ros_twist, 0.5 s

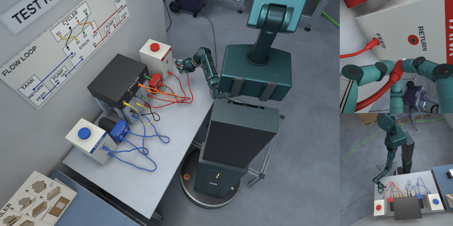R 489 380 979, 35 77 -53, 79 6 61, 12, tips 0 -12 151, 14 8 150, -12 7 151. Base. Camera -485 115 2055, 47 18 -86, 25 -97 -6

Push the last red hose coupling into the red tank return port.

twist: {linear: {x: 0.016, y: 0.061, z: -0.011}, angular: {x: 0.00, y: 0.00, z: 0.03}}
gripper: {position: 0.000}
thumb: {thumb_x: 0.000, thumb_y: 0.000, thumb_z: -0.002}
index: {index_x: -0.001, index_y: 0.000, index_z: 0.000}
middle: {middle_x: -0.001, middle_y: -0.001, middle_z: -0.001}
cmd_vel: {linear: {x: 0.000, y: 0.000}, angular: {z: 0.000}}
